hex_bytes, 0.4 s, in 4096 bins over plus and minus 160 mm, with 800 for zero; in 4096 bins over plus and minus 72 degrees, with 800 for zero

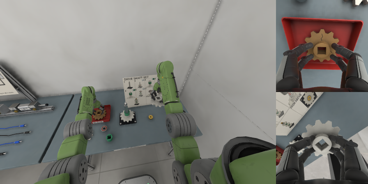R 155 513 477, 1 100 0, 86 -1 -51, 33, tips 19 -24 145, 18 25 146, -18 24 146, -18 -24 145. L -361 706 488, 0 100 0, -99 0 -16, 48, tips 19 32 146, 18 -32 146, -18 -32 146, -18 32 146. Base. Camera 756, 0 68 73, 100 0 0

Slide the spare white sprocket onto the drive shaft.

800800800800800800DA0800800800800800800800800800800800800AEB9706F87FE80278E9667FD7F380080080F7F7800800800800800800800800800
